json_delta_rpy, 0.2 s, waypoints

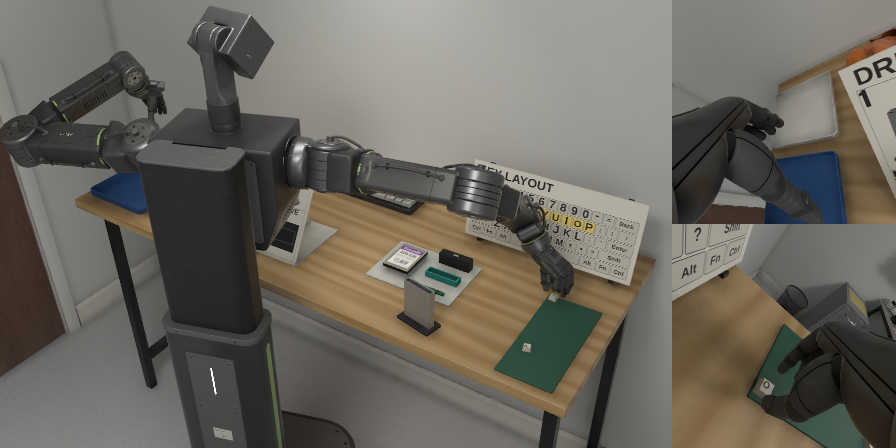R 219 -684 32, 0 0 -100, -36 -93 0, 16, tips 13 19 105, 13 59 106, 5 37 62, -8 34 55, -17 33 50. L 397 382 276, 0 0 -100, -98 -18 0, 81, tips 13 10 103, 18 -89 104, 3 -90 105, -11 -90 102, -24 -88 86. Base. Camera -1190 -652 1096, 79 27 -54, 30 -95 -5

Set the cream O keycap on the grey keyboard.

{"right": {"position": {"x": 1.3, "y": 0.4, "z": -10.6}, "thumb": {"thumb_x": -0.2, "thumb_y": -0.4, "thumb_z": 0.2}, "index": {"index_x": -0.1, "index_y": 0.2, "index_z": -0.1}, "middle": {"middle_x": 0.0, "middle_y": 0.0, "middle_z": -0.4}, "little": {"little_x": 0.2, "little_y": 0.0, "little_z": 0.1}}, "left": {"position": {"x": 0.1, "y": -0.1, "z": 0.0}}}
